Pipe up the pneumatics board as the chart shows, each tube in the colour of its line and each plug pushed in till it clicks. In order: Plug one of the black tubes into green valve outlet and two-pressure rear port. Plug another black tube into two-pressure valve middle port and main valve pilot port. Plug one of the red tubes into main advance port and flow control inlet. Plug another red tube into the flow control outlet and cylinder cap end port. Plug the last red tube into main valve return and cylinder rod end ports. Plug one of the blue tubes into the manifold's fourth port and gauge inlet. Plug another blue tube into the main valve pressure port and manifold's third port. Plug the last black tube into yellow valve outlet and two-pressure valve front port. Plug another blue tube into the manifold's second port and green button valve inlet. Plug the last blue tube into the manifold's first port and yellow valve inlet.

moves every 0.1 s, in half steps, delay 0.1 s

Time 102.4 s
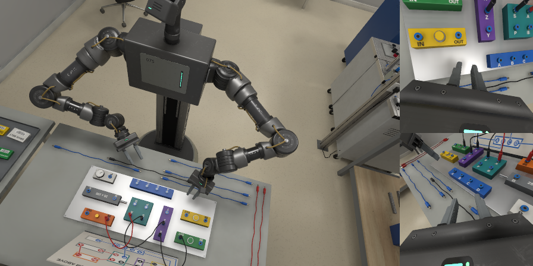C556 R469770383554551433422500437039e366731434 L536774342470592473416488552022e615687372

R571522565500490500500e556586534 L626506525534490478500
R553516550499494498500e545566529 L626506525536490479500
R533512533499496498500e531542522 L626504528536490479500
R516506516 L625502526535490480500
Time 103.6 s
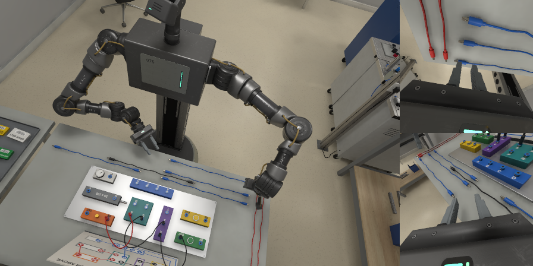C556 R483774397559550437427500432039e375746440 L608776357507592538404496527022e622678378

L551498510513496491500e481504484
Re500498497 L525498504507498495500e489504491
hold
hold
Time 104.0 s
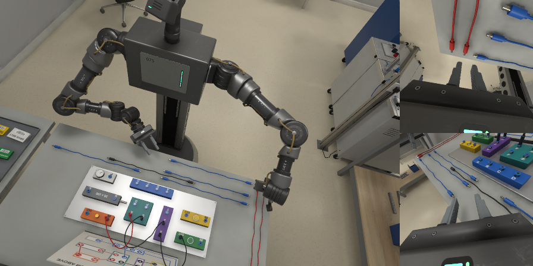C556 R483775397559550436427500432039e375746440 L620776360511587549403499523022e618680374

hold
L501500502
hold
hold
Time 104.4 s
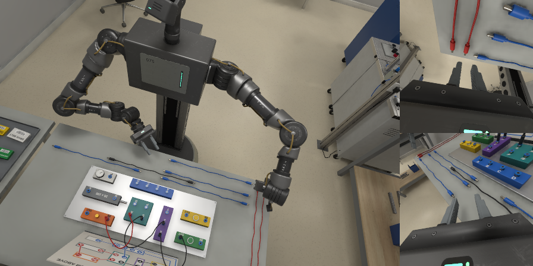C556 R483774397559550437427500432039e375746440 L620776360511587549403499524022e618679374

L501500502
R498502501
hold
hold
hold
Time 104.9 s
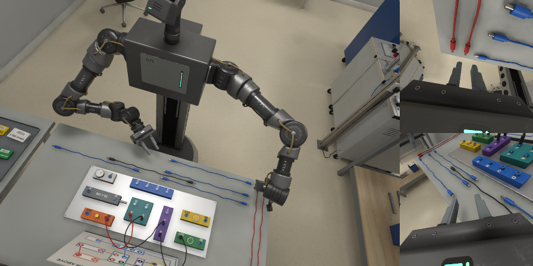C556 R483775397559550437427500432039e375746440 L620776360511587549403499524022e618679374

L500512497
L502524496
L503540493
L503548490
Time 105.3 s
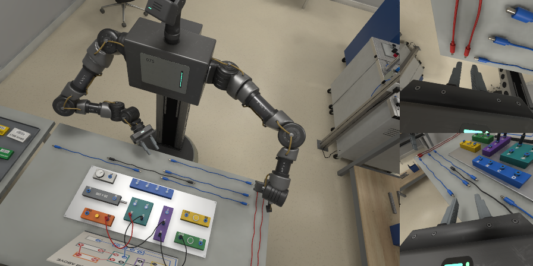C556 R483775397559550437427500432039e375746440 L620779359511587549403499523022e617681373

L501548492
L502538496499502498500
L500526497
L502516499
